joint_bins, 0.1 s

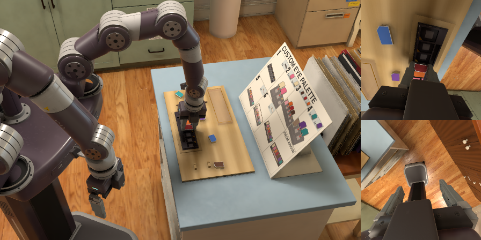R joints -12 2 22 125 0 31 12, 323 -131 247, 0 0 -100, 0 -100 0, 94. L joints 26 54 14 101 -22 18 -64, 364 367 37, -14 6 -99, -85 -52 9, 33. Torso joints 833. Base. Camera 702 -606 1153, -25 64 -73, 93 36 0

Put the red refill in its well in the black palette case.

128 128 128 128 128 128 128 255 131 128 127 132 138 120 115 63 128 128 128 128
